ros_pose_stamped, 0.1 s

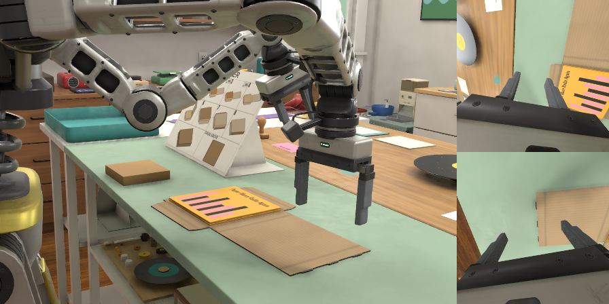R 491 -205 114, 0 0 -100, -37 93 0, 110. L 586 87 200, 42 2 -91, -91 -4 -42, 50. Base. Camera 37 -927 402, 35 91 -23, 94 -35 2
right_pose: {position: {x: 0.4911, y: -0.2048, z: 0.1136}, orientation: {x: 0.187, y: -0.982, z: -0.001, w: 0.001}}
right_gripper: {position: 0.1100}
left_pose: {position: {x: 0.5864, y: 0.0874, z: 0.2002}, orientation: {x: -0.705, y: 0.675, z: -0.150, w: 0.156}}
left_gripper: {position: 0.0505}
base: {forward: 0.0000, left: 0.0000, turn_left: 0.000}

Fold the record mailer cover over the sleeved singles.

right_pose: {position: {x: 0.4911, y: -0.2072, z: 0.1070}, orientation: {x: 0.134, y: -0.991, z: -0.001, w: 0.001}}
left_pose: {position: {x: 0.5865, y: 0.0874, z: 0.2005}, orientation: {x: -0.705, y: 0.675, z: -0.150, w: 0.156}}
base: {forward: -0.0002, left: 0.0000, turn_left: 0.000}
